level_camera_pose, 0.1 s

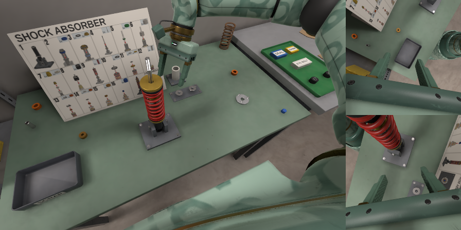R -7 351 379, -23 91 -34, -81 1 58, 74. L -440 181 131, 27 94 23, 64 1 -77, 56. Camera 545, 0 84 55, 100 0 0
R498588345477591466419501558074 L390545283527594523564501423056

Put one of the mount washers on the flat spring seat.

R502601354486597479419501559058
